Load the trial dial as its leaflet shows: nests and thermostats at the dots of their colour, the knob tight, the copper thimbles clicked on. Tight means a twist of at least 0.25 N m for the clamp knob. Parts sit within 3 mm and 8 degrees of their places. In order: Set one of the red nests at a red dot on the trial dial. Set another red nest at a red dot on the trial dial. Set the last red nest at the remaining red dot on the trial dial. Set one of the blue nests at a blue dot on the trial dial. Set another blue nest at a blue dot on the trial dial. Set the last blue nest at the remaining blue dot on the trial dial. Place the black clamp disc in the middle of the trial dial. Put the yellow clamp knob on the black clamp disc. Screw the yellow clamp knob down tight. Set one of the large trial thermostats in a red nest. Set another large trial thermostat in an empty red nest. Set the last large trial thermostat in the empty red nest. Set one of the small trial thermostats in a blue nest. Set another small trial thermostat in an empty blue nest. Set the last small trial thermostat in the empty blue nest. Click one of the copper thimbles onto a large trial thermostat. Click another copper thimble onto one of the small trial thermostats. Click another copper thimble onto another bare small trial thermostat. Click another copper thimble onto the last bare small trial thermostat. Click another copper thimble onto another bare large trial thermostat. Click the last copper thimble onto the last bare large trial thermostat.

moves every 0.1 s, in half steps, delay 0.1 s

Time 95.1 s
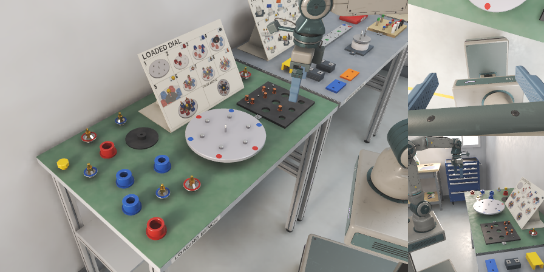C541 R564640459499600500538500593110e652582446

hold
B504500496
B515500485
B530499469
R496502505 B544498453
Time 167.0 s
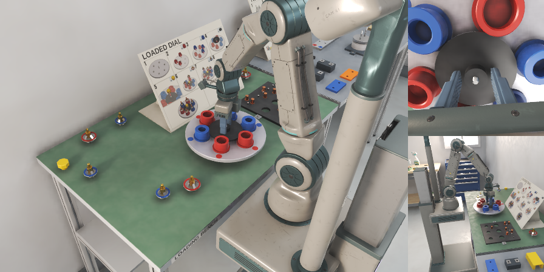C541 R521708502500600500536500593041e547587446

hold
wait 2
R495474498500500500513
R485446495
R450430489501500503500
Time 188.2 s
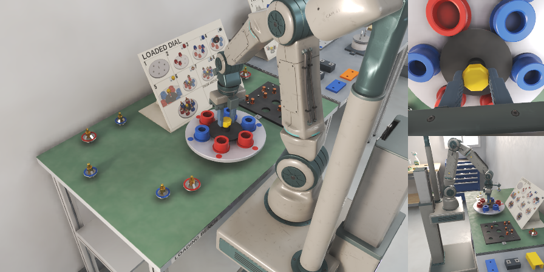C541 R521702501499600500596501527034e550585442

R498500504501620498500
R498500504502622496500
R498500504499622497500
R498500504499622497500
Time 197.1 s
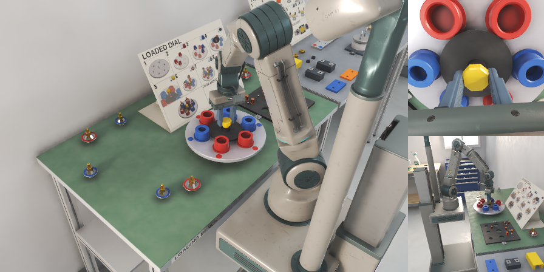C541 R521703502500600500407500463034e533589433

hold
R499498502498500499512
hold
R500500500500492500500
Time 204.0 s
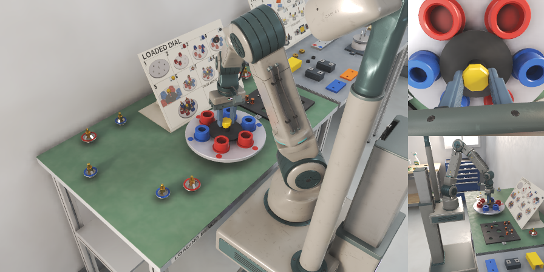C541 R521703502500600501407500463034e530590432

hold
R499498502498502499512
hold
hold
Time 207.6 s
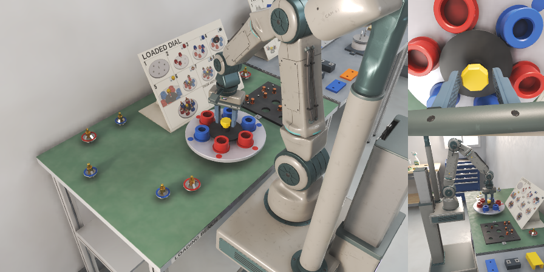C541 R521703502500600500409500540046e552585444

R500500500499500502478
hold
R500500500500500500500
hold
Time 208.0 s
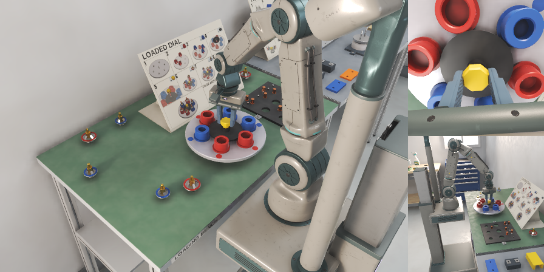C541 R521703502500600500409500540034e552585444

R499500502502524501500
R499500502502566501500e490500493
R499500502501598498500
R497500501501610498500
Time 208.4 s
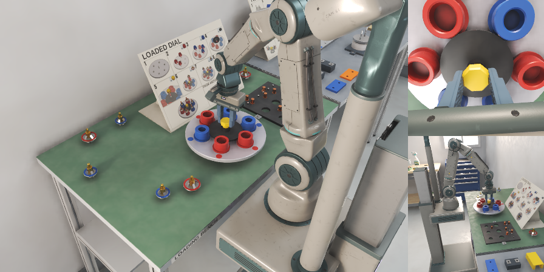C541 R521703502500600499430500572034e551585443

R497500501501610498500
R497500501501612498500
R497500501501612498500
R499500502501612498500
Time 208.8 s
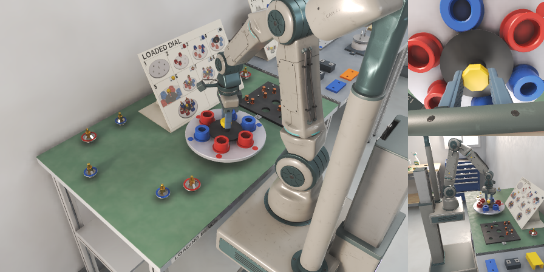C541 R521703501499600500502500600034e550585443

R499500502502610496500
R499500502500610496500
R499500502499612497500
R498500504501612498500
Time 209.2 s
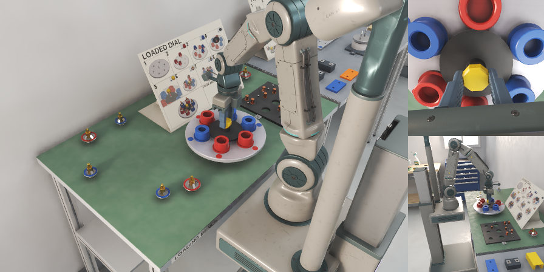C541 R521703501499600500571500570034e549585442

R498500504501606498500
R498500504501594498500
R498500504501576498500
R498500504501560498500
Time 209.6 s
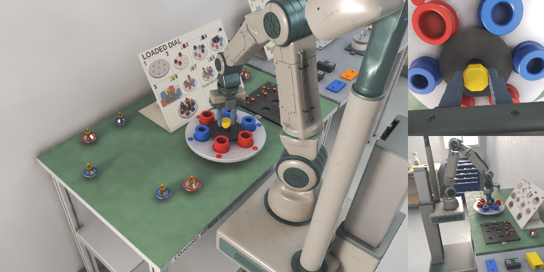C541 R521703501499600500599501513034e548585441

R498500504501546498500
R498500504501534498500
R498500504501522498500
hold
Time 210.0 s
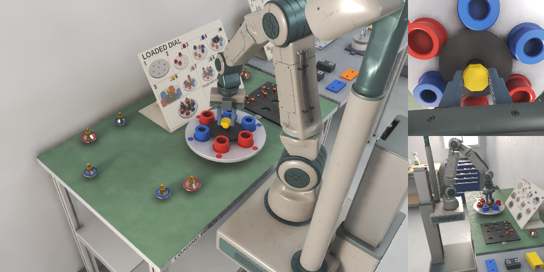C541 R521703501499600500599501489034e547586441

hold
hold
R500500500500500500500
hold
hold
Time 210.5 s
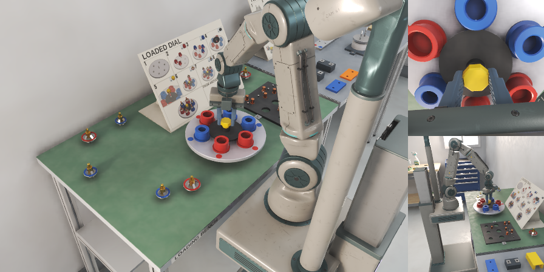C541 R521703501499600500599501488034e548585441

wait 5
R500500500500500500510
hold
hold
hold
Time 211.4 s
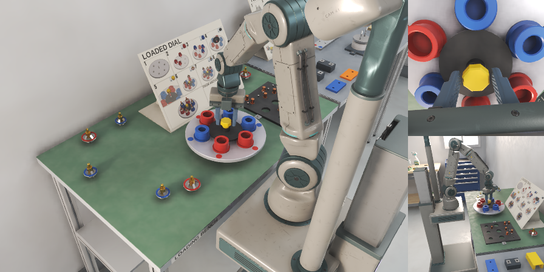C541 R521703501499600500599501488044e547585441

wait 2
R506476507501502498500
R513452519501500498492
R536446551504490502500
R559456585505478504500
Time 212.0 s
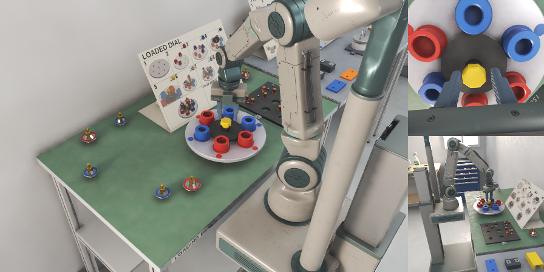C541 R525695506499600501599501490036e552584440

R571472610508468506500
R569484620511462505500
R562494626513458506500
R553500631513458506500
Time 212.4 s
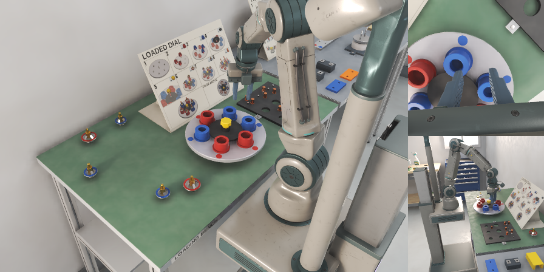C541 R539691529495600507599504515036e548587450

R547506635515456506500
R540508636515456506500
R533512637515456506500
R525516640515456506500
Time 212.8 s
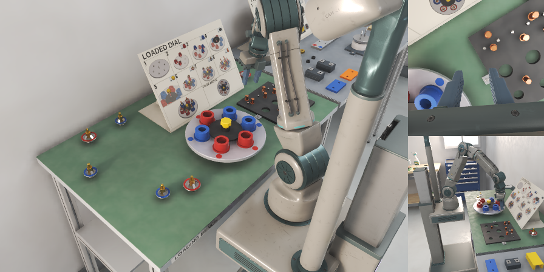C541 R548692557487598513589505545036e547596470

R518520642516456507500
R510522640516456507500
R501526641515458506500
R494528637513460506500
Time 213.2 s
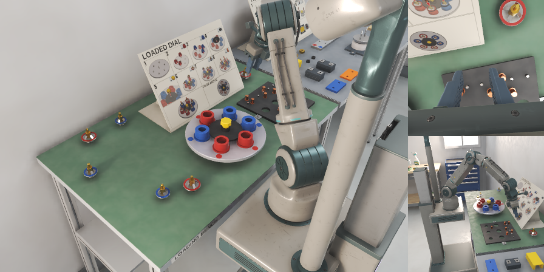C541 R551696585478596518571503570036e552611492

R485534627510466507500e524614598
R484536611510474507500
R483538578507484503500
R488532547
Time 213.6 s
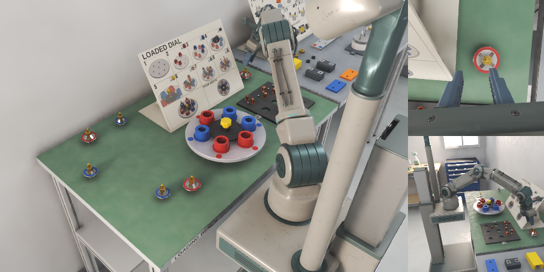C541 R550704607472594518556500583036e557633510

R489518519
hold
hold
hold
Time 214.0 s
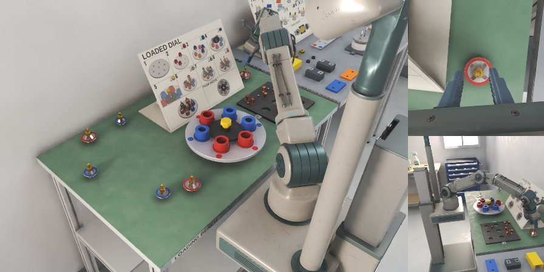C541 R548706610472594519556500583036e558637512

hold
R501508503497490497500
R503518503495480491500
R502536505495480491500
